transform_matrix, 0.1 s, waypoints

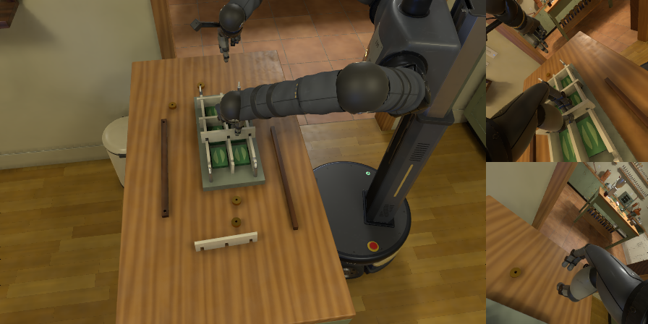R 573 -56 121, 0 0 -100, 27 -96 0, 34, tips 15 22 124, 24 71 126, 6 71 125, -10 40 66, -21 39 60. L 489 248 91, 0 0 -100, -28 96 0, 2, tips 15 -38 124, 25 -55 125, 6 -56 125, -10 -41 58, -21 -40 53. Base. Camera 365 1006 930, 9 -61 -79, -99 -14 0
right matrix: 0.963 0.270 -0.001 0.573 0.270 -0.963 0.002 -0.056 -0.001 -0.002 -1.000 0.121; gripper: 0.034; thumb: 0.015 0.022 0.124; index: 0.024 0.071 0.126; middle: 0.006 0.071 0.125; ring: -0.010 0.040 0.066; little: -0.021 0.039 0.060
left matrix: -0.960 -0.279 0.000 0.489 -0.279 0.960 -0.002 0.248 0.001 -0.002 -1.000 0.091; gripper: 0.002; thumb: 0.015 -0.038 0.124; index: 0.025 -0.055 0.125; middle: 0.006 -0.056 0.125; ring: -0.010 -0.041 0.058; little: -0.021 -0.040 0.053
base: 0.000 0.000 0.000

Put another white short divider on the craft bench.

right matrix: 0.962 0.272 0.002 0.571 0.272 -0.962 0.006 -0.049 0.003 -0.005 -1.000 0.126; gripper: 0.033; index: 0.024 0.070 0.126
left matrix: -0.962 -0.272 0.003 0.490 -0.272 0.962 0.001 0.248 -0.003 0.000 -1.000 0.098; gripper: 0.000; thumb: 0.018 -0.060 0.114; index: 0.022 -0.043 0.121; middle: 0.006 -0.045 0.119; ring: -0.011 -0.042 0.056; little: -0.021 -0.041 0.051
base: 0.000 0.000 -0.001
